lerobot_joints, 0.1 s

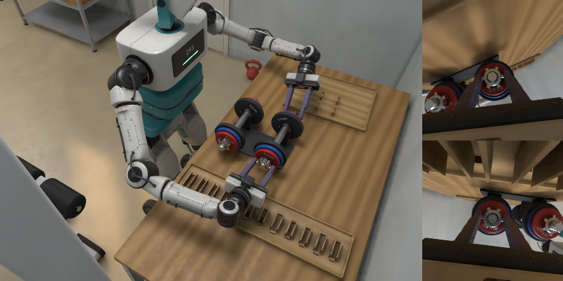R joints 46 39 -35 63 125 -86 95, 538 -164 85, -1 97 -26, -100 -1 1, 55. L joints 43 42 -33 89 -77 72 -75, 534 117 88, 15 -85 -51, 96 0 28, 55. Torso joints 331. Base. Camera 737 -811 988, -35 55 -76, 86 52 -1
{"right_j1.pos": 46.3, "right_j2.pos": 39.3, "right_j3.pos": -34.9, "right_j4.pos": 62.7, "right_j5.pos": 125.5, "right_j6.pos": -85.7, "right_j7.pos": 95.5, "right_grip.pos": 43, "left_j1.pos": 43.2, "left_j2.pos": 41.7, "left_j3.pos": -33.0, "left_j4.pos": 88.5, "left_j5.pos": -76.6, "left_j6.pos": 72.2, "left_j7.pos": -75.4, "left_grip.pos": 43, "t1.pos": 330.9, "forward.pos": 0.0, "left.pos": 0.0, "turn_left.pos": 0.0}

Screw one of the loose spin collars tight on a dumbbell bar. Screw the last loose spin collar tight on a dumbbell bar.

{"right_j1.pos": 48.6, "right_j2.pos": 38.3, "right_j3.pos": -36.6, "right_j4.pos": 59.3, "right_j5.pos": 126.0, "right_j6.pos": -88.4, "right_j7.pos": 102.1, "right_grip.pos": 36, "left_j1.pos": 38.8, "left_j2.pos": 43.3, "left_j3.pos": -30.7, "left_j4.pos": 93.0, "left_j5.pos": -78.1, "left_j6.pos": 66.9, "left_j7.pos": -81.4, "left_grip.pos": 36, "t1.pos": 330.9, "forward.pos": 0.0, "left.pos": 0.0, "turn_left.pos": 0.0}
